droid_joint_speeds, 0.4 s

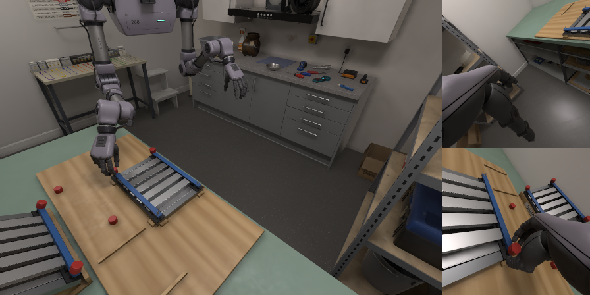R joints 4 5 88 -18 -62 38, 500 -359 69, 0 -1 -100, 84 -54 0, 32, tips 15 23 124, 23 70 125, 5 70 125, -11 40 66, -27 37 59. L joints -5 -4 131 -3 -89 -2, 410 260 214, 0 0 -100, -100 0 0, 96, tips 15 12 123, 26 -105 124, 5 -106 125, -16 -106 122, -40 -102 103. Torso joints 655. Base. Camera 1237 -365 634, -66 45 -60, 55 83 2

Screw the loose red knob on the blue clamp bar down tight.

[0.02, 0.59, 0.10, 1.99, 0.01, -2.40, 0.67, 0.000, 0.000, 0.000, 0.000, 0.000, 0.000, 0.000, 0.000, 0.000, 0.000, 0.000, 0.000, 0.001, 0.000, 0.003, 0.00, 0.00, 0.00, 0.00, 0.00, 0.00, 0.00, 0.000, 0.000, 0.000, 0.000, 0.000, 0.000, 0.000, 0.000, 0.000, 0.000, 0.000, 0.000, 0.000, 0.000, 0.000, 0.000, 0.000, 0.000, 0.000]
